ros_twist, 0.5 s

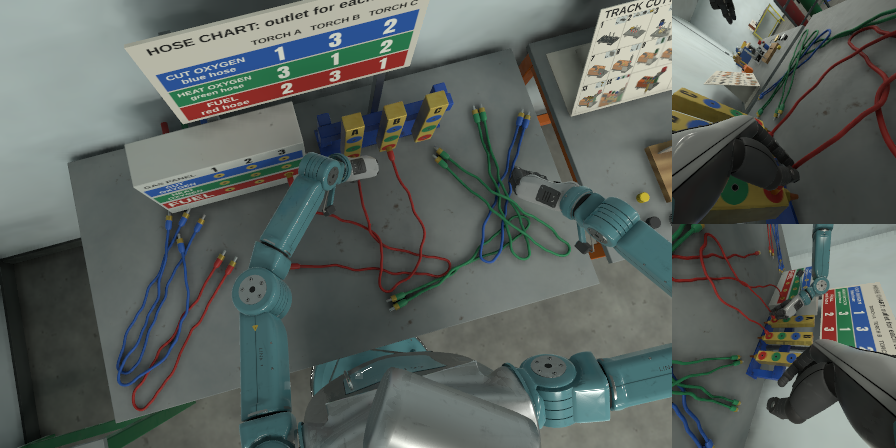R 448 -391 253, 57 -30 -77, 46 89 0, 10, tips 15 29 124, 15 65 125, 7 44 74. L 592 -67 83, 21 2 -98, -2 100 1, 0, tips 15 -36 126, 17 -54 126, 6 -44 65. Base. Camera 264 85 1274, 18 -5 -98, -26 -96 0

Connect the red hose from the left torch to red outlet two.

right_twist: {linear: {x: 0.000, y: 0.000, z: 0.000}, angular: {x: 0.00, y: 0.00, z: 0.00}}
right_gripper: {position: 0.010}
right_thumb: {thumb_x: 0.000, thumb_y: 0.000, thumb_z: 0.000}
right_index: {index_x: 0.000, index_y: 0.000, index_z: 0.000}
right_middle: {middle_x: 0.000, middle_y: 0.000, middle_z: 0.000}
left_twist: {linear: {x: 0.001, y: 0.001, z: -0.001}, angular: {x: 0.00, y: 0.00, z: 0.00}}
left_gripper: {position: 0.010}
left_thumb: {thumb_x: -0.001, thumb_y: 0.028, thumb_z: 0.005}
left_index: {index_x: -0.004, index_y: -0.026, index_z: 0.003}
left_middle: {middle_x: 0.000, middle_y: 0.000, middle_z: 0.006}
cmd_vel: {linear: {x: 0.000, y: 0.000}, angular: {z: 0.000}}
